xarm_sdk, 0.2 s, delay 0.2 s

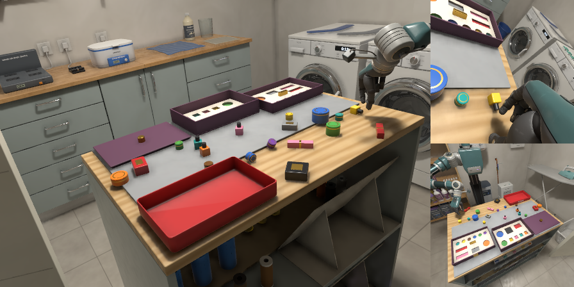R 457 -209 62, 0 -1 -100, 82 -58 0, 20, tips 15 23 124, 15 71 125, 6 44 74, -10 40 66, -22 39 59. Base. Camera -143 637 449, 79 -42 -45, -51 -85 -10
arm.set_servo_cartesian([456.5, -209.3, 62.1, 179.7, 0.5, 54.8])
arm.set_gripper_position(175)
arm.move_thumb(14.9, 22.5, 124.1)
arm.move_index(15.0, 71.0, 125.5)
arm.move_middle(6.3, 43.6, 74.0)
arm.move_ring(-10.0, 40.1, 65.9)
arm.move_little(-21.5, 39.2, 59.5)
base.move(0.0, 0.0, 0.0)

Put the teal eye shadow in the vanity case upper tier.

arm.set_servo_cartesian([506.7, -167.0, 57.6, 179.4, 0.5, 53.4])
arm.set_gripper_position(171)
arm.move_thumb(14.7, 22.5, 124.1)
arm.move_index(14.5, 70.9, 125.5)
arm.move_middle(6.2, 43.6, 74.1)
arm.move_ring(-10.0, 40.1, 66.0)
arm.move_little(-21.3, 39.2, 59.5)
